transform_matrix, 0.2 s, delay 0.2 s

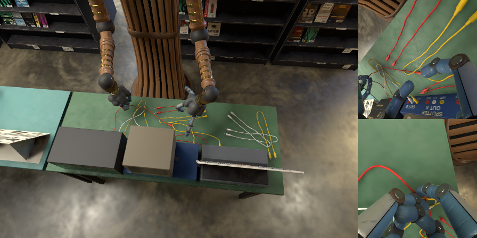R 496 -89 855, -5 13 -99, -36 92 14, 0, tips 0 17 153, 9 0 177, 0 -24 111, -10 0 176. L 532 292 910, -8 -43 -90, -15 90 -42, 26, tips 0 22 163, 146 0 158, 0 -23 163, -145 0 158. Base. Camera 1104 346 2061, -41 -7 -91, -11 99 -3
right matrix: -0.930 -0.364 -0.049 0.496 -0.368 0.920 0.133 -0.089 -0.003 0.141 -0.990 0.855; gripper: 0.000; thumb: 0.000 0.017 0.153; index: 0.009 0.000 0.177; middle: 0.000 -0.024 0.111; ring: -0.010 0.000 0.176
left matrix: -0.986 -0.146 -0.084 0.532 -0.096 0.897 -0.432 0.292 0.139 -0.418 -0.898 0.910; gripper: 0.026; thumb: 0.000 0.022 0.163; index: 0.146 0.000 0.158; middle: 0.000 -0.023 0.163; ring: -0.145 0.000 0.158
base: 0.000 0.000 0.000

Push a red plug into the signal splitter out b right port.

right matrix: -0.930 -0.364 -0.049 0.502 -0.368 0.920 0.132 -0.108 -0.003 0.141 -0.990 0.855; thumb: 0.000 0.019 0.153; index: -0.001 0.000 0.170; middle: 0.000 -0.026 0.113; ring: 0.001 0.000 0.170
left matrix: -0.986 -0.147 -0.084 0.532 -0.097 0.897 -0.432 0.291 0.138 -0.418 -0.898 0.910; index: 0.146 0.000 0.157; ring: -0.146 0.000 0.158
